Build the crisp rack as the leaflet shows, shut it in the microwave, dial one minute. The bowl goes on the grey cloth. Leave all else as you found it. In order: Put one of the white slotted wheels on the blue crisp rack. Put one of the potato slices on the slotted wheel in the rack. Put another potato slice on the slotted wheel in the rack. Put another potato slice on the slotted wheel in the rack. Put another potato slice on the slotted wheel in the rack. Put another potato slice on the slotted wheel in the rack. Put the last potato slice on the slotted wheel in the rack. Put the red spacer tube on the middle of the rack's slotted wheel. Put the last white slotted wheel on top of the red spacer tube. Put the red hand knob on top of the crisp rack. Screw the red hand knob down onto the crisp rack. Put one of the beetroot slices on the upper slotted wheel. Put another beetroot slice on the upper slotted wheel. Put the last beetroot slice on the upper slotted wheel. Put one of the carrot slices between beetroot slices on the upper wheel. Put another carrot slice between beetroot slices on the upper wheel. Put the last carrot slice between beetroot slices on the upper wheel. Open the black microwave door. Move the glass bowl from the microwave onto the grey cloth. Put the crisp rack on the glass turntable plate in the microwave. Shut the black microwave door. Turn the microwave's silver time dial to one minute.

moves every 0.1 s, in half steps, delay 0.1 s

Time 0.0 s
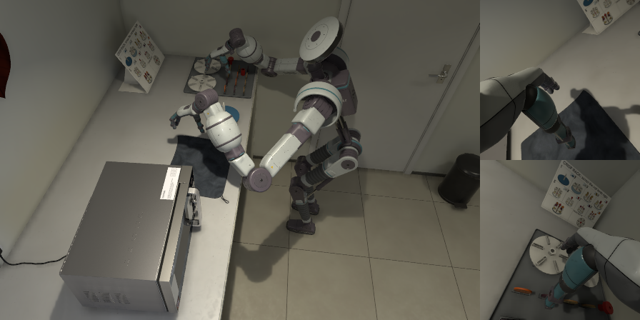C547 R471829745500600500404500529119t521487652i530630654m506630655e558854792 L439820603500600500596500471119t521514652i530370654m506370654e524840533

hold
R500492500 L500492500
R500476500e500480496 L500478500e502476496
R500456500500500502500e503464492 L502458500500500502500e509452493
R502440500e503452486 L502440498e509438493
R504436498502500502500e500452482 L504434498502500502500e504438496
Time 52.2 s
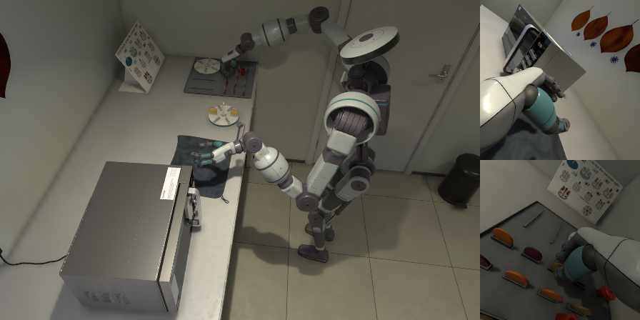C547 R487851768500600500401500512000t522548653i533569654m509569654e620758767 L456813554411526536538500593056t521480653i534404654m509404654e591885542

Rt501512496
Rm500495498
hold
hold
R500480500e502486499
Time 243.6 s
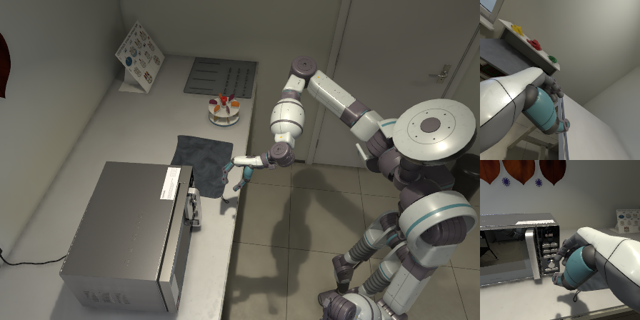C547 R494805499453579462418476551030t521533653i534584655m509584655e574744613 L535813328405526482481500598056t521480653i534404654m509404654e655885392

hold
R499500516496504502500 L496500518e509498487
R498502538491508505500 L490498543500502502500e514496479
R498504564485514509500 L483496573500504502500e504502502
R496504582479518512500e555566559 L479492594500506504500e495502508
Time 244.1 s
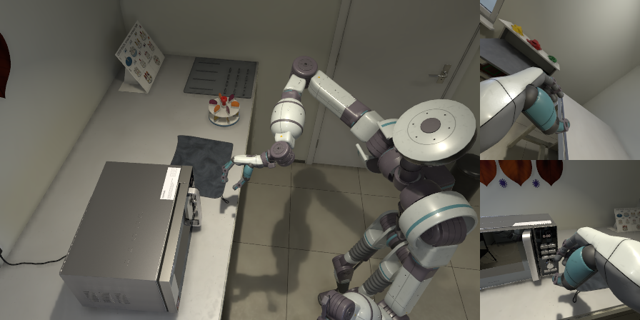C547 R494805503450577461420476555030t521533653i534584655m509584655e579748618 L534813333405525482482500598056t521480653i534404654m509404654e657885390

R495504594477522514500 L476490610500506504500e491500505
R493506598475524514500 L473494612500506502500e487502513
R493500596475524514500 L472492610500506504500e482496502
R495504594477524514500 L472498610500506504500e481498512
R495504596477524514500 L474500610500506502500e477496506
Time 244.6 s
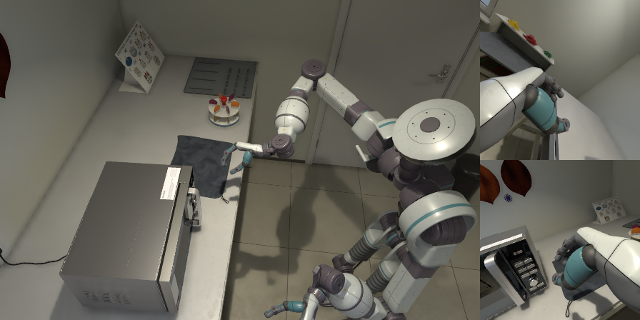C547 R492805527434561457436482574030t521533653i534584655m509584655e596761632 L527811361403522486486500599056t521480653i534404654m509404654e653885393

R493502598475524514500 L473496612502506502500e469494505
R493504598475524514500 L471494612502508504500e465490491
R493504596477524514500 L471496612500508504500e460490496
R494504590479522514500 L472496610500506502500e452486494
R493502580479520512500 L472494606500506502500e446484499
